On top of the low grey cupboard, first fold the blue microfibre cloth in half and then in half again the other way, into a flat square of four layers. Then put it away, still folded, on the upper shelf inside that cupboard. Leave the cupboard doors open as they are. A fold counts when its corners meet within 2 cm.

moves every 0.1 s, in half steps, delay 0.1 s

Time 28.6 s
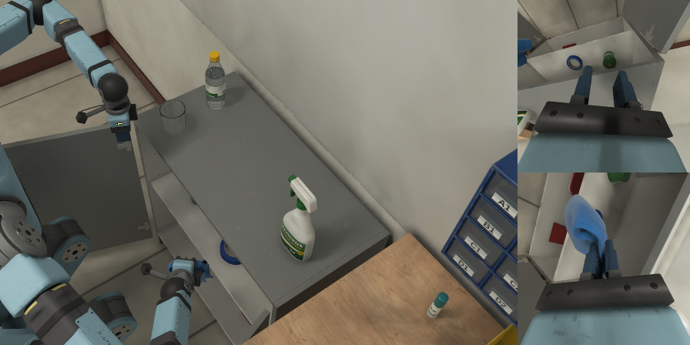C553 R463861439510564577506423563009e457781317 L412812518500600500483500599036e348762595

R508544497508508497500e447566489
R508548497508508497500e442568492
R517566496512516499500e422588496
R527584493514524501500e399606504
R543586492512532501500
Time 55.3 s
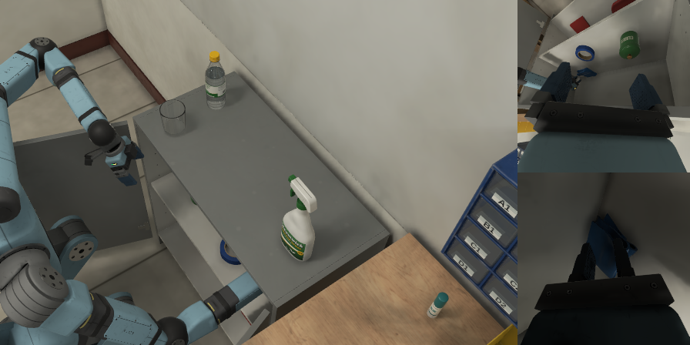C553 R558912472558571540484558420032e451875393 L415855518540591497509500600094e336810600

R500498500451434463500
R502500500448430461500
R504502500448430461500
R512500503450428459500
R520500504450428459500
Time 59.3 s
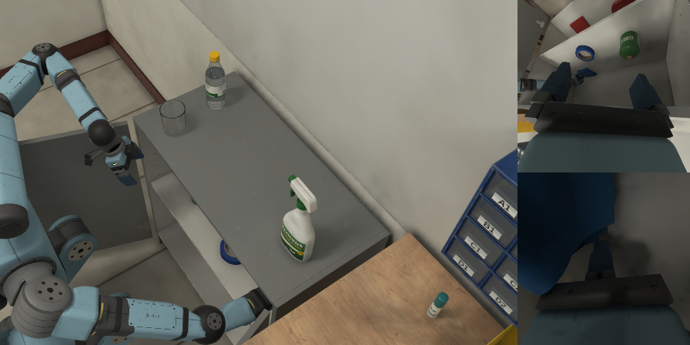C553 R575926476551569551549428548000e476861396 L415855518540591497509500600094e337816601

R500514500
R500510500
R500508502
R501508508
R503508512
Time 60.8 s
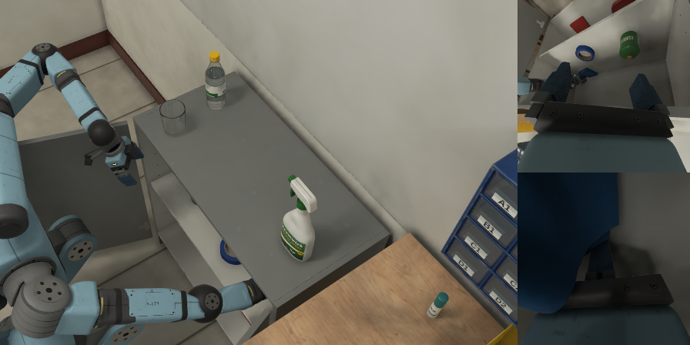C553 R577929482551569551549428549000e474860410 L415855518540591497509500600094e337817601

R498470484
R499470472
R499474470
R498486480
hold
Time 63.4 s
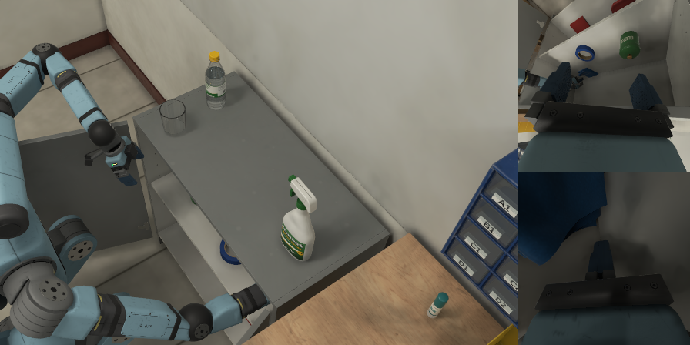C553 R575920476551570551550428549000e467874401 L415855518540591497509500600094e337817601

R438480534500496500500
R437494548500494502500
R440506554500494502500e476522516
R451518547498496502500e478520522
R466530535
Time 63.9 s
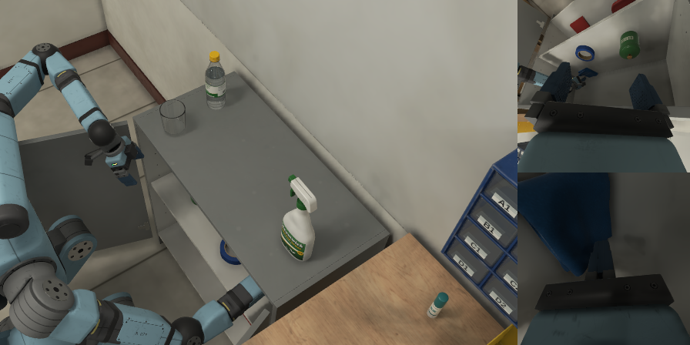C553 R559916486548570552548429551000e460882397 L415855518540591497509500600094e337816601

R482540520500498500500
R491542509
R496534504
R496524500
R493514491
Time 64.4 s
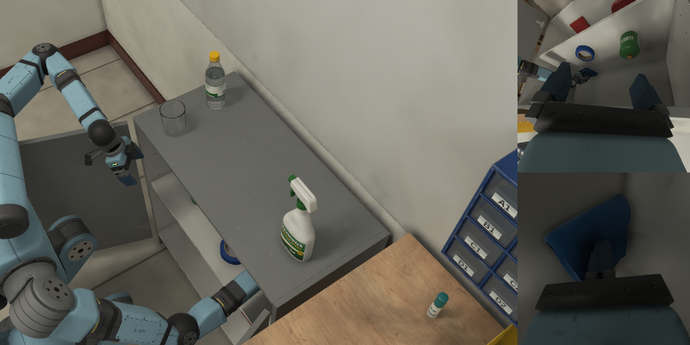C553 R554926491548571552547429552000e457884400 L415855518540591497509500600094e337817601

R487508485
R482506478
R476506475
R473508473e479522468
R475508473
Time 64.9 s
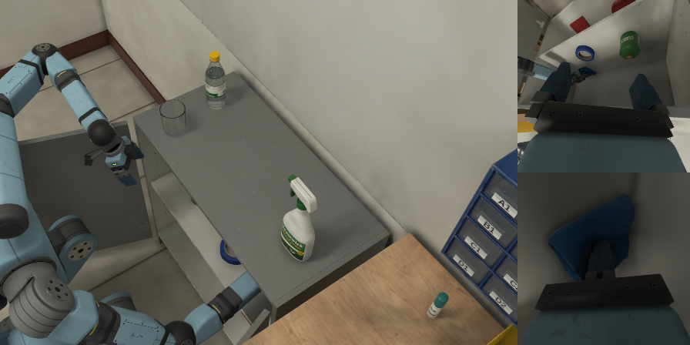C553 R549927486548570553547429552000e453889393 L415855518540591497509500600094e337817601

R478506478
R484506482
R491506489
R497506494
hold
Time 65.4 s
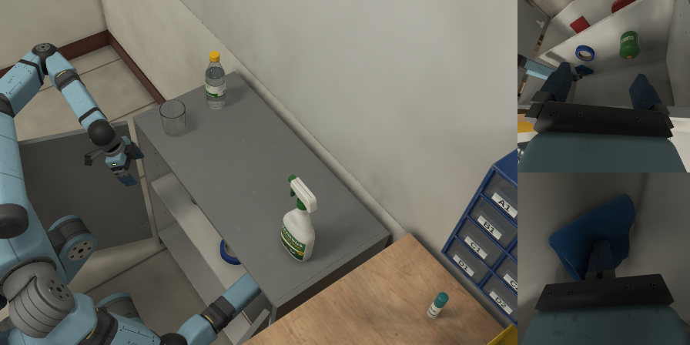C553 R545927482548570553547429552000e451891388 L414855518540591497509500600094e337817601

hold
R488506481
R476506461
R463506446
R454506439500502502500e463522432
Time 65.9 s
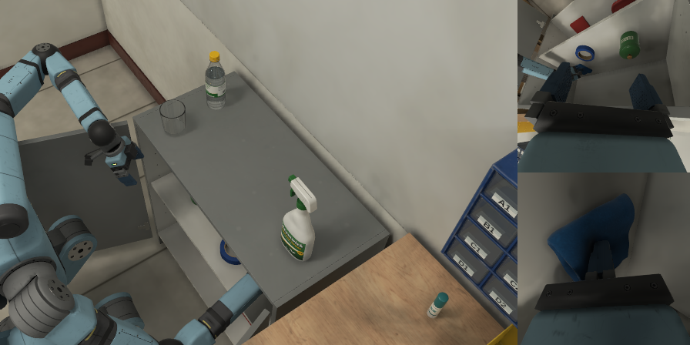C553 R542927478548570553547429552000e449893383 L415855518540591497509500600094e337817601

R446506438e457524431
R442506440498502502500e455520431
R439506444498502500500
R439506446500502500500
R435506449500502502500
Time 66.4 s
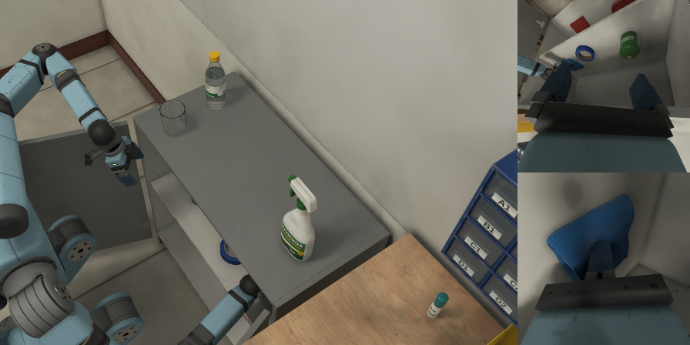C553 R528927462549570552548429551000e438898364 L415855518540591497509500600094e337817601

R433506451
R433506451498502502500e445508444
R434506453
R447506465500502500500
R464502474500502500500
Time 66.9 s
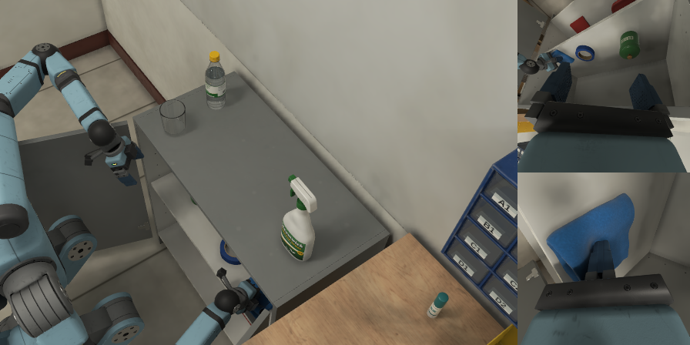C553 R508927448550570551549429550000e422900345 L415855518540591497509500600094e337817601

R480490484
R489474491
R491458487500498502500
R490452475500496500500
R492458455502496498500
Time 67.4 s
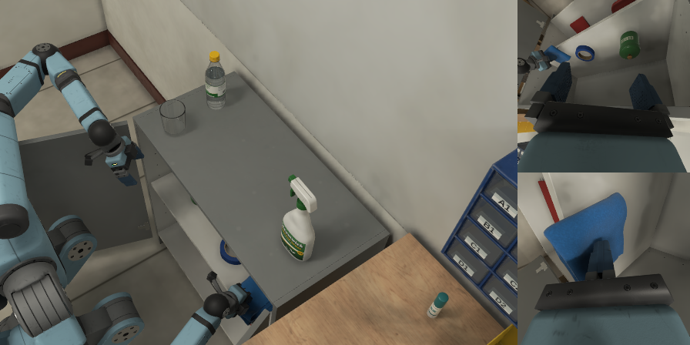C553 R504920443549571551549429550000e422897338 L415855518540591497509500600094e337817601

R496470441502496498500
R498482443502496496500e488468444
R500490456e486476458
R501498474502498498500e492486477
hold
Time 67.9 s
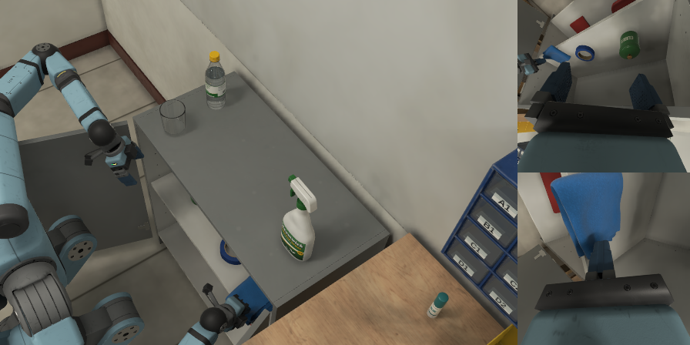C553 R503914430549568554546427551000e419889326 L415855518540591497509500600094e337816601

hold
hold
R486500517498504502540
R469502533498506504540
R457504546498508504540
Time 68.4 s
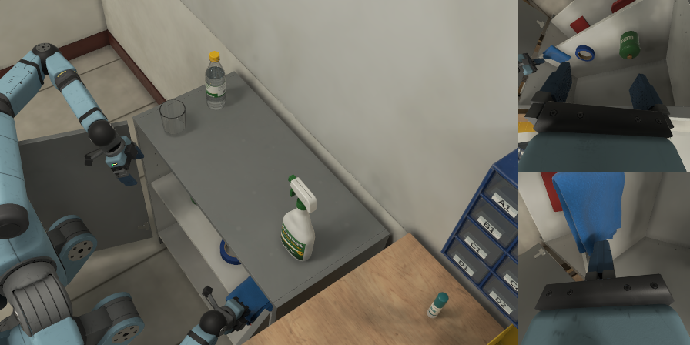C553 R502914431549569553547427550000e419890327 L415855518540591497509500600094e337817601

R457510548496508502540
R471530533498506502527
R487548513
R496556504
R500554500 L500500500
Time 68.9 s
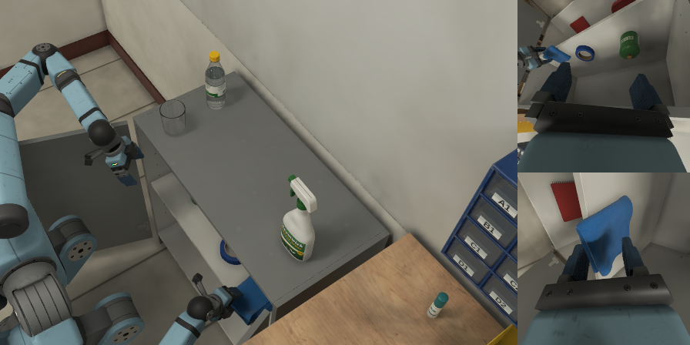C553 R493920440551571549551429549055e413898336 L415855518540591497509500600094e337817601

R500548500e485508509
R498540500e485508509
R500530498e491506505
R500522498
R500512500
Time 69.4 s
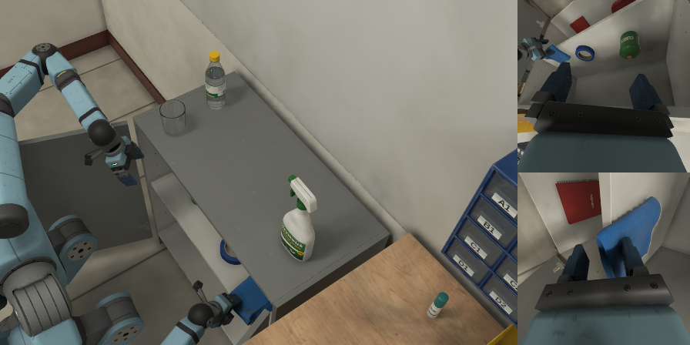C553 R493933440551570550551429549055e409900338 L415855518540591497509500600094e338817601

hold
hold
R502500502498500502486
R506496505498500502472
R507494507
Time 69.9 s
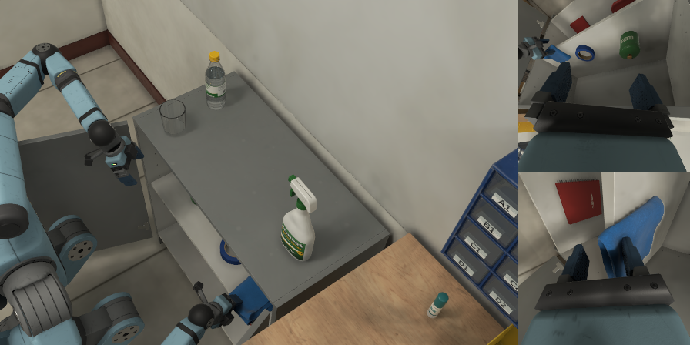C553 R493933441551570549551429549047e409901338 L415855518540591497509500600094e337817601

R506498505500500502477
R506502505
R506504505498500502492
R507500507498500502492
R507502507498500504494
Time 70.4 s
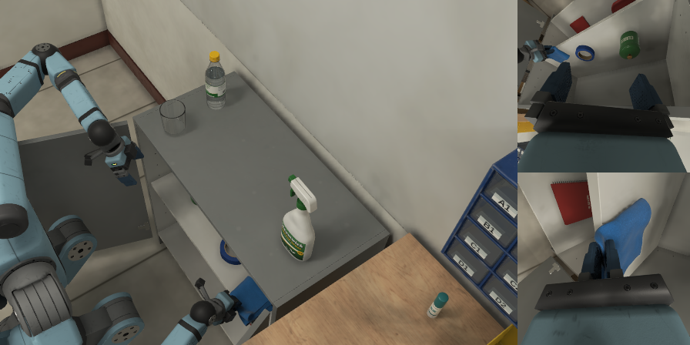C553 R495930442551570550550428549012e411901339 L414855518540591497509500600094e337817601

R506502505498500502494
R504500504500500500495
R504498504500500500495
R506494505500500500495
R509484509
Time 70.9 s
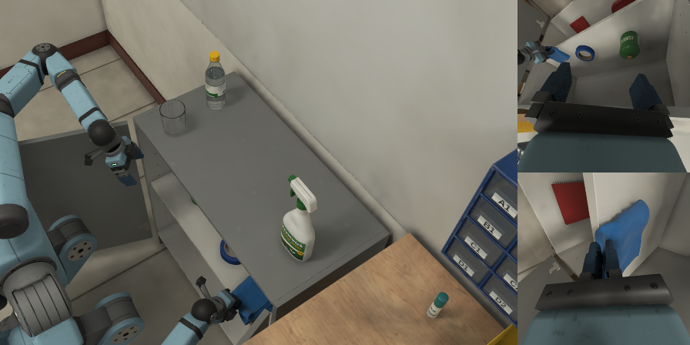C553 R495929443550571549551430550010e413900340 L415855518540591497509500600094e338817601

R515474514
R515472514
R511474511
R507484507
hold
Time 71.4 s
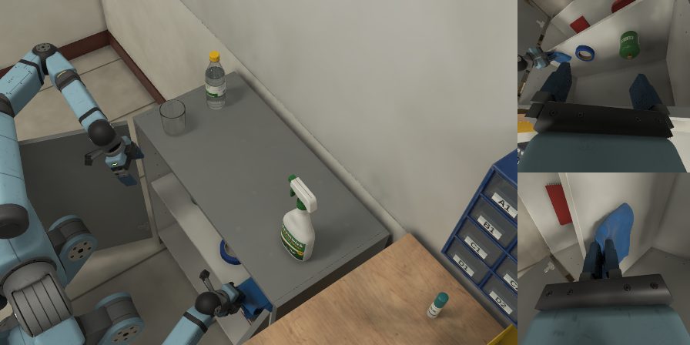C553 R498923446551571549551429549010e417900342 L415855518540591497509500600094e338817601

hold
hold
R507482507
R517464514
R520450518500498500500e530496521
R520440520
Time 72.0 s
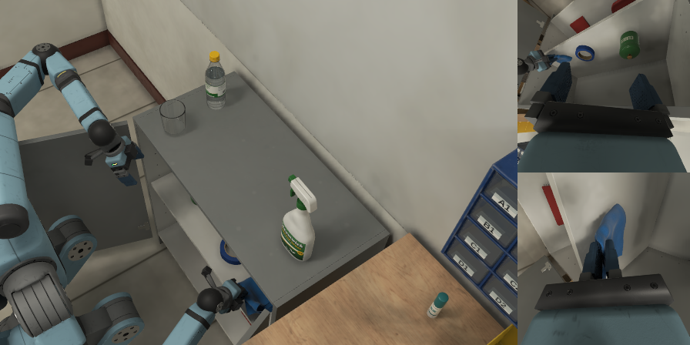C553 R501917448551571549551429550010e421900345 L415855518540591497509500600094e338816601

R518434520
R515434516500496500500
R511434513
R509434511502496498500e533490513
R507442509e525492513
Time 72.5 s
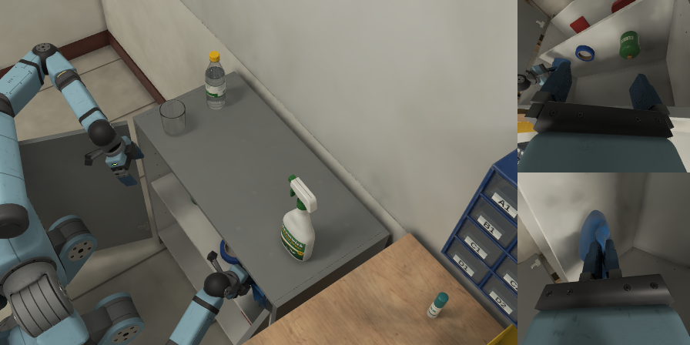C553 R505899452549571551550429551010e432897349 L415855518540591497509500600094e338817601

R504456504500498500500e521492508
R502476500
hold
R500500500500498498500
hold
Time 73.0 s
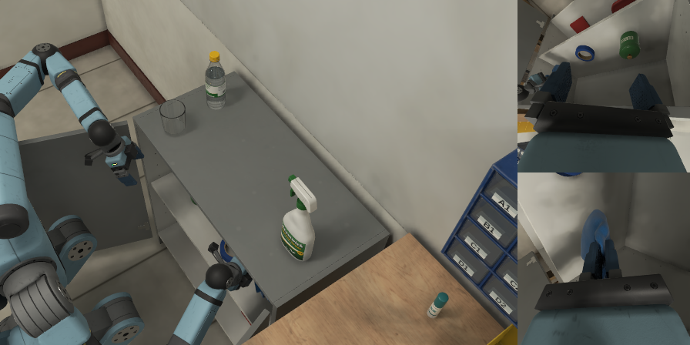C553 R506891453548571551549429551010e435895350 L415855518540591497509500600094e338817601

hold
R500500502500500500500
hold
R500500500
hold
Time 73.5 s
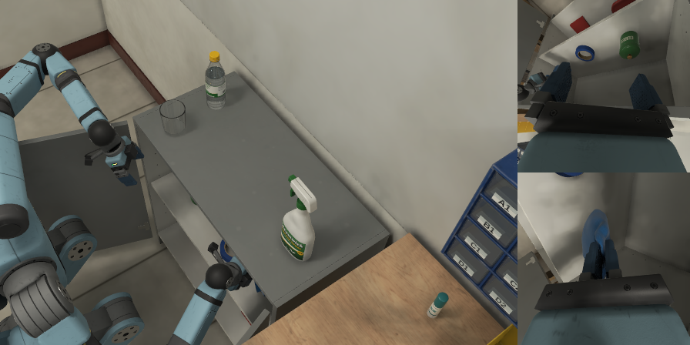C553 R506891453548571552549429551010e435895350 L415855518540591497509500600094e338817601

hold
hold
hold
hold
hold
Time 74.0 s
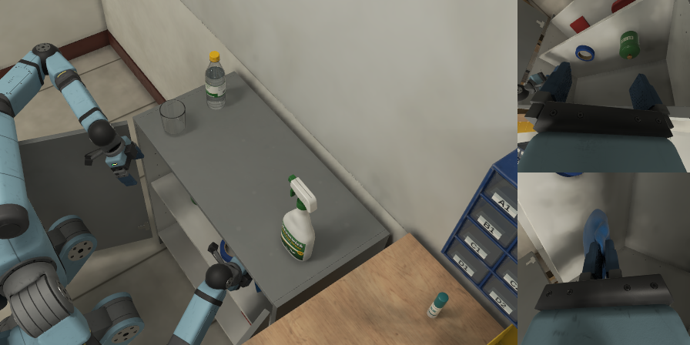C553 R506891453548571552549429551010e435895350 L415855518540591497509500600094e338817601

hold
hold
R518500500 L500500500500500500460
R540502502502502498500 L500500500500500500460
R554504503 L500500500500500500460
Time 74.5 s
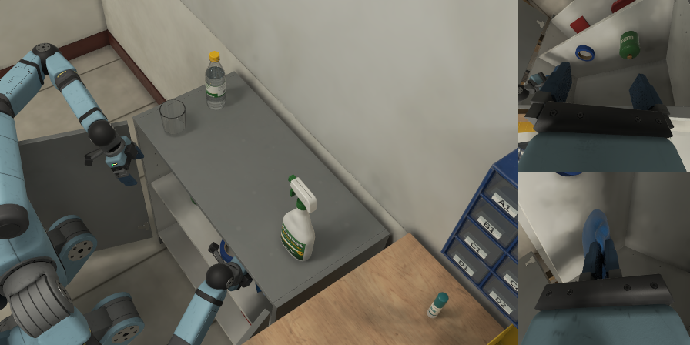C553 R509892453549571551549429551010e437895351 L415855518540591497509500600094e338817601

R558506504502502496500 L500500500500500500460
R560512504502504496500e516498524 L500500500500500500460
R558514506e514500525 L500500500500500500460
R550514505502502498500 L500500500500500500460
R538512504 L500500500500500500460
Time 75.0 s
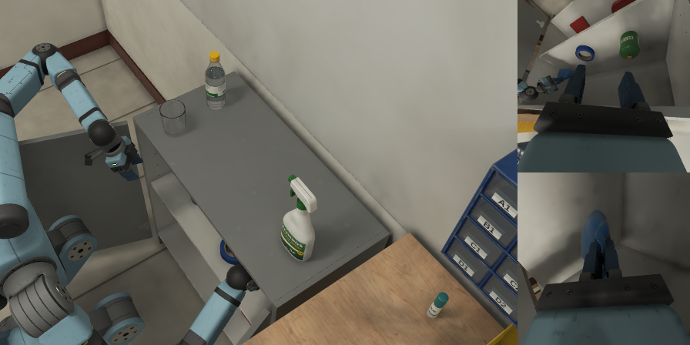C553 R524894455551569552549428549010e442893357 L415855518540591497509500600037e338817601

R520508502 L500500500500500500473
hold
R500500500500500498500
hold
hold
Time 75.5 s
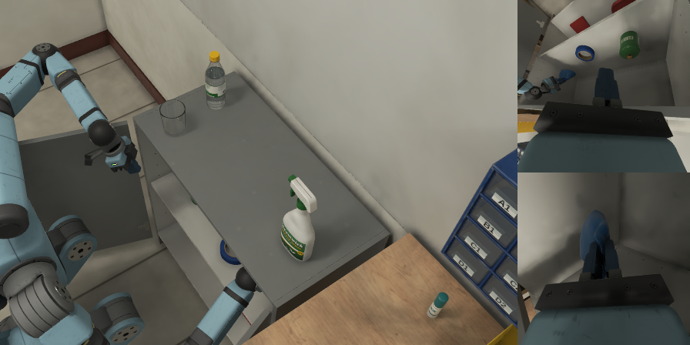C553 R528896455552568552548427548010e443893357 L415855518540591497509500600000e338817601

hold
hold
hold
hold
hold
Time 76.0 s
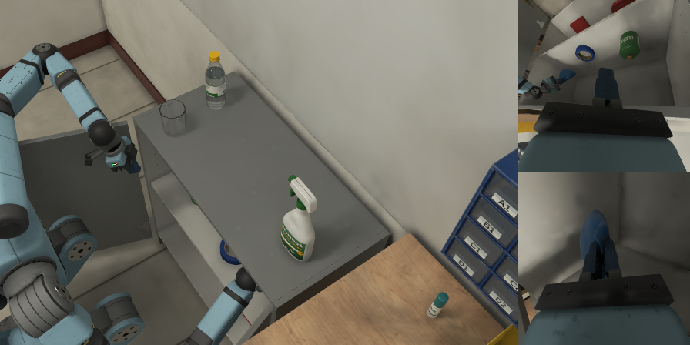C553 R528896455552568552548427548010e443893357 L415855518540591497509500600000e338817601

hold
hold
hold
hold
hold
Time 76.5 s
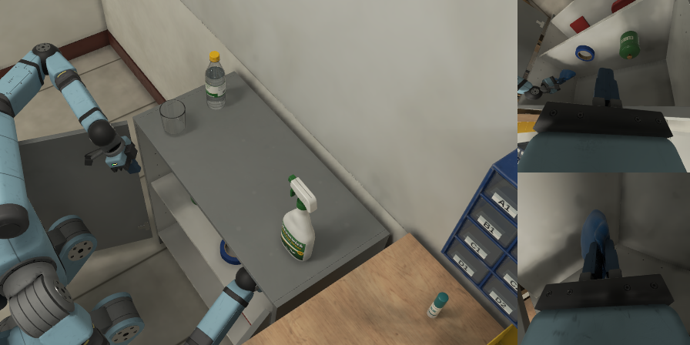C553 R528896455552568552548427548010e443893357 L415855518540591497509500600000e338817601

hold
hold
hold
hold
hold
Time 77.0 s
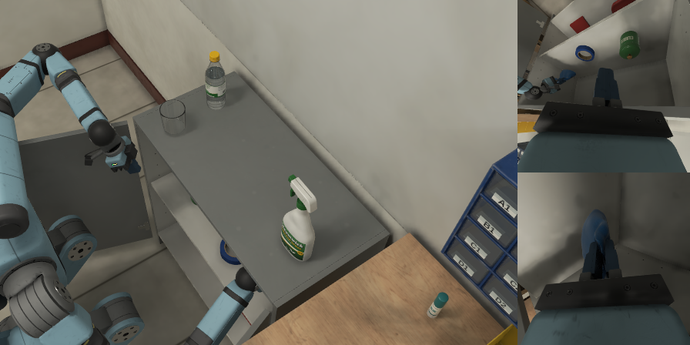C553 R528896455552568552548427548010e443893357 L415855518540591497509500600000e338817601

hold
hold
hold
hold
R507512507502500496500
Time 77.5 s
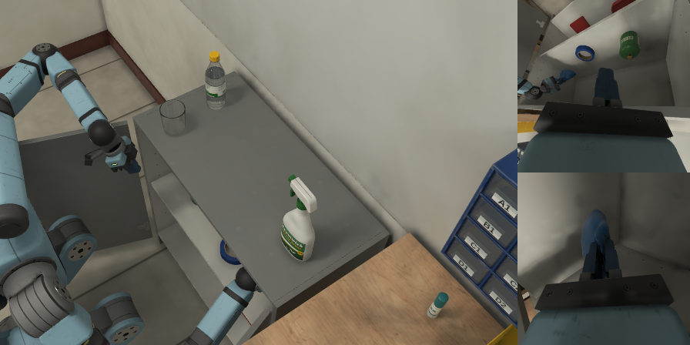C553 R528896455552568552548427548010e443893357 L415855518540591497509500600000e338817601

R515528514505500494500
R509540513504500496500
R493544507
R478542500
R468538495500502500500e467518493
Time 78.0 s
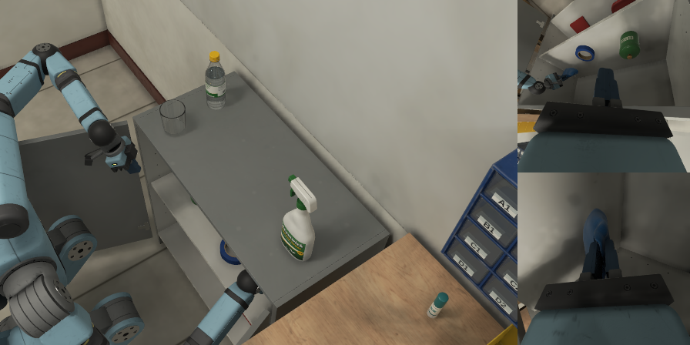C553 R529905457553566553547425547010e439896358 L415855518540591497509500600000e338817601

R462532494e465518490
R458528496498500502500e469514489
R458528494e471512487
R458530494498500502500e469512485
R459532492e469510485
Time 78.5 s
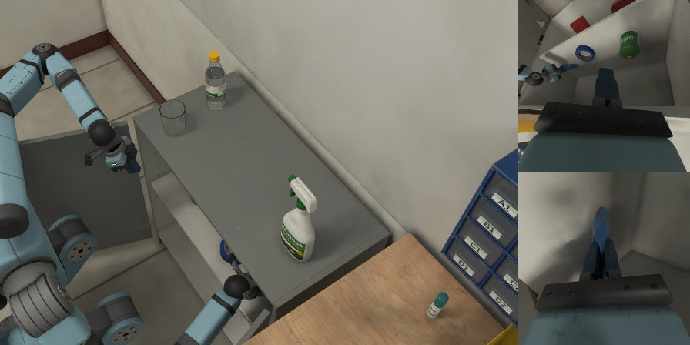C553 R518914456552568552548426548010e430900355 L415855518540591497509500600000e338817601

R461532492498500502500e469510487
R463532492498500504500e471510487
R463532492e471508489
R465530492498500502500e471508489
R469526493e475506489
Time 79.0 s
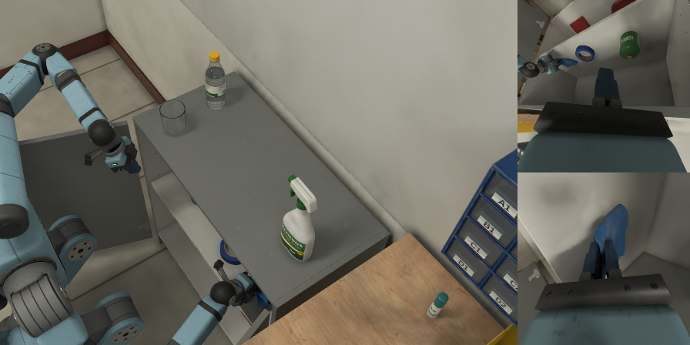C553 R508922454551570550550428549010e424902352 L415855518540591497509500600000e338817601

R476522496e481504492
R484516496e484504494
R492508497e492502497
Re498500498
hold
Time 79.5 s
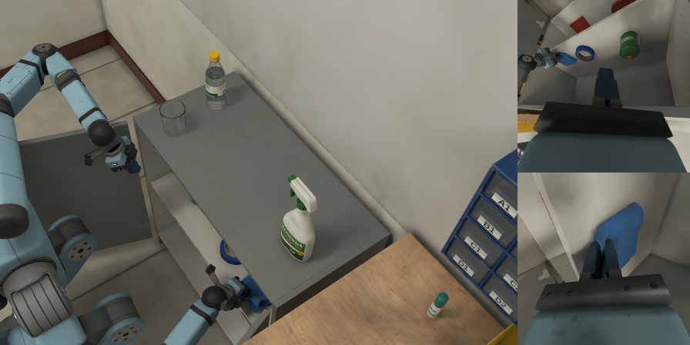C553 R502927452551570550550429549010e419903350 L415855518540591497509500600000e338817601

hold
R500498500 L500496500
R500488500e500486500 L500486500e498488500
R500472500e500470500 L500474500e498472500
R500458500e500460500 L500460500e498460500
R500452500e502458500 L500450500e500456500
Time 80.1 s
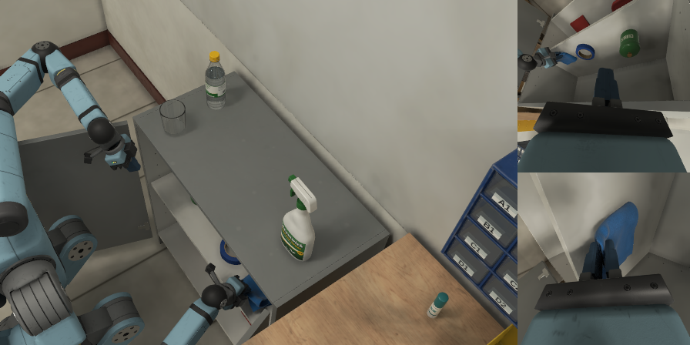C553 R502924452551570550550429549010e419900350 L415852518540591497509500600000e338813601

R500448500e502458498 L500448500e500454500
R500454500e502458498 L500456500e500456500
R500460500e500460500 L500460500e500460500
R500462500e500460500 L500462500e500460500
R498460500e500460500 L500462500e498460500
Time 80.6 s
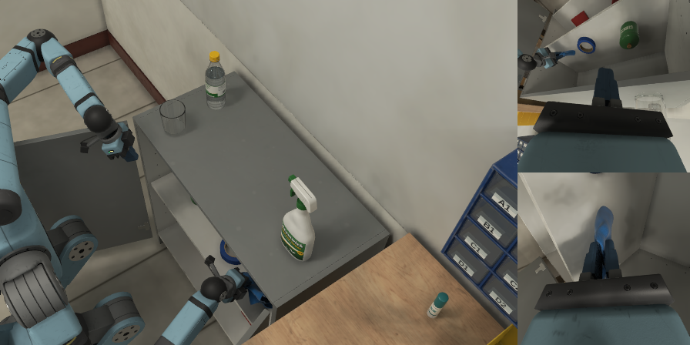C553 R503911452551571550550429550010e419888350 L415839518540591497509500600000e338801601

R500458500e500460500 L500460500e498460500
R500462500e500460502 L500462500e498462500
R500462500e500460502 L500462500e498460500
R500460500e500460500 L500460500e500458500
R500464500e498460500 L500464500e498462500
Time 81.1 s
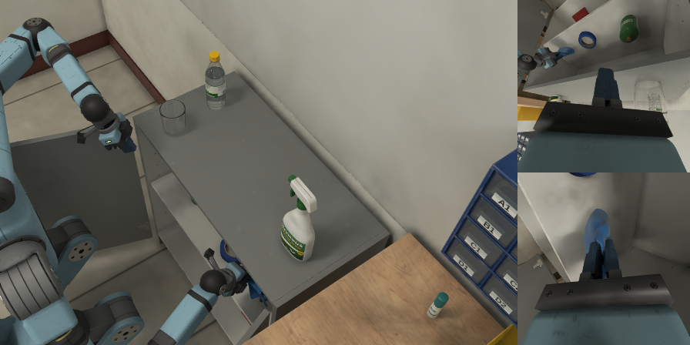C553 R502900452551571550550429550010e419877350 L415828518540591497509500600000e338790601

R500476500e496464502 L500476500e498470500
Re496482502 L500490500
R500498500
hold
hold
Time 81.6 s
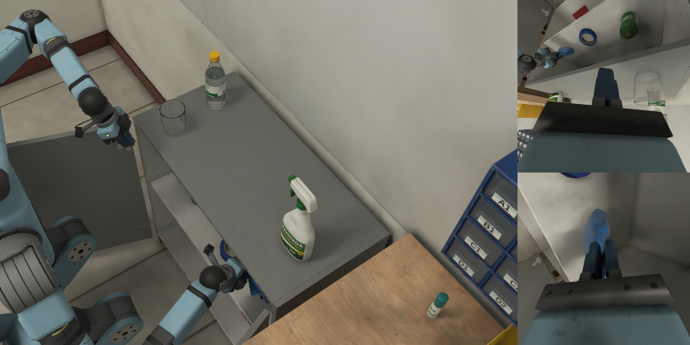C553 R502895452550571550550429550010e418870350 L415823518540592497509500600000e338784601

hold
R472494499496488504500
R442486498491476509500
R420474498487468511500
R405466501483460512500e526470458
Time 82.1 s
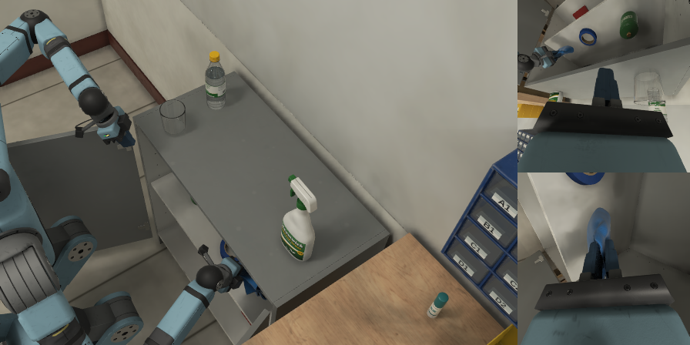C553 R496893452544574551548432556010e420868346 L415823518540591497509500600000e338784601

R399460506481454512500e533468467
R400454512481452510500e540468478
R408448515483452506500e547472493
R414446517483452506500e548478505
R432452515487460505500e541486514
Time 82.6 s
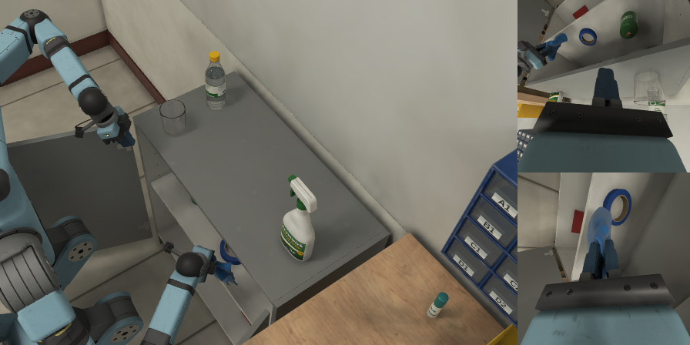C553 R470882454517585551525447581010e429860338 L415823518540591497509500600000e338784601

R452462513492470501500
R473480507496484502500
hold
hold
R502498502498498498500
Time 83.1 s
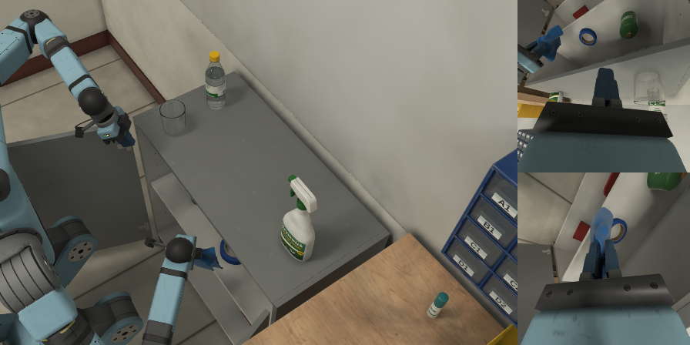C553 R459874457504588547508453588010e435858341 L415823518540591497509500600000e338784601

hold
R500500500
hold
R500498500 L500498500
R500490500e498490500 L500490500e498490500
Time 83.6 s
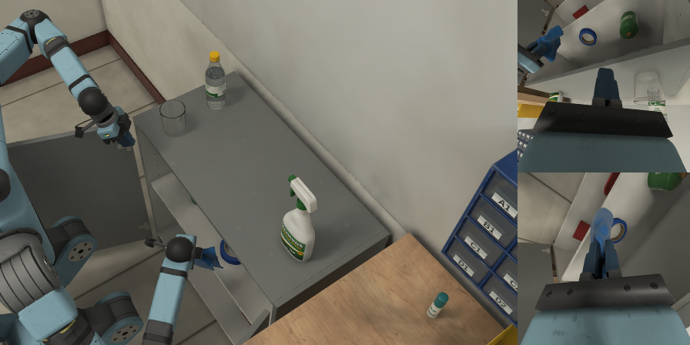C553 R459874457504588547508453588010e436858341 L415823518540591497509500600000e338784601

R500480500e498478500 L500480500e498478500
R500470500e500468500 L500470500e498470500
R500462500e502462500 L500462500e500462500
R500452500e504456500 L500452500e500456500
R500444500e506454501 L500446500e500452500
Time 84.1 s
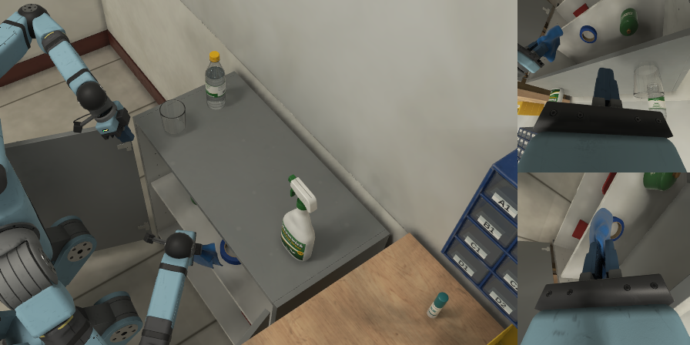C553 R459866457504588547508453588010e436849341 L415815518540591497509500600000e338775601

R500450500e504456500 L500452500e500454500
R500460500e500458498 L500460500e500458500
R500458500e500458498 L500458500e500458500
R500456500e502456500 L500454500e500456500
R500460500e500458498 L500458500e498458500
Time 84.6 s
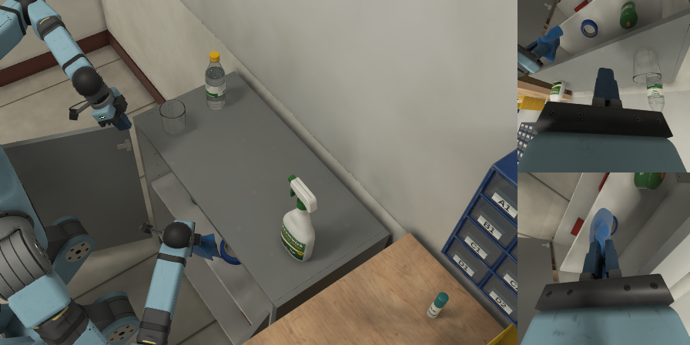C553 R459852457504588547508453588010e436837341 L415802518540591497509500600000e338763601

R500460500e500458498 L500460500e498460500
R500458500e500458500 L500458500e498458500
R500456500e502456500 L500458500e498456500
R500456500e502456498 L500458500e498456500
R500458500e500458498 L500458500e498458500
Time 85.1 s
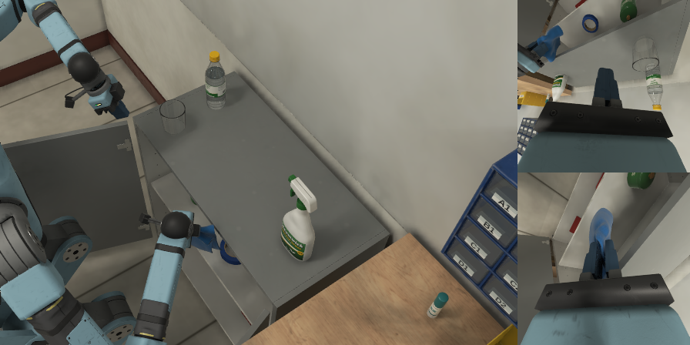C553 R459841457504588547508453588010e436826341 L415790518540591497509500600000e338751601

R500460500e500458500 L500458500e498460500
R500458500e500458500 L500458500e500458500
R500456500e502456500 L500456500e500456500
R500458500e500456498 L500458500e500458500
R500458500e500456498 L500458500e498458500
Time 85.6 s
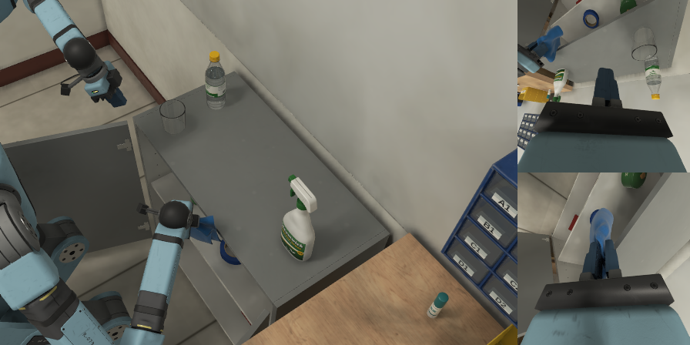C553 R459829457504588547508453588010e436814341 L415778518540591497509500600000e338739601

R500458500e500456500 L500458500e498456500
R500460500e498456498 L500462500e498458500
R500470500e496460498 L500470500e498464500
R500480500e496474498 L500480500e498476500
Re500490498
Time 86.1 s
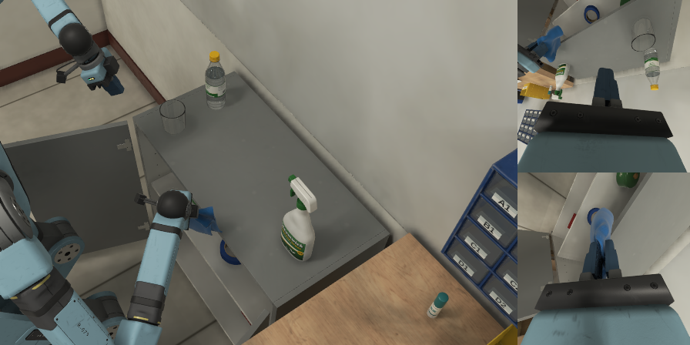C553 R459820457504588547508453588010e435804341 L415769518540591497509500600000e338730601

L500498500
hold
hold
hold
hold
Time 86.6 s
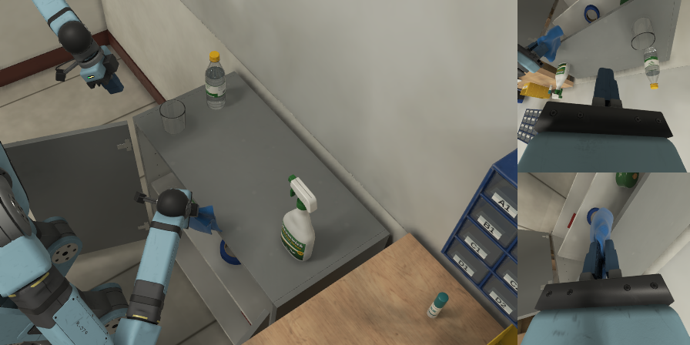C553 R459819457504588547508453588010e435803341 L415768518540591497509500600000e338729601

hold
hold
R500458500
R498424504500498500500
R495442526500492500500
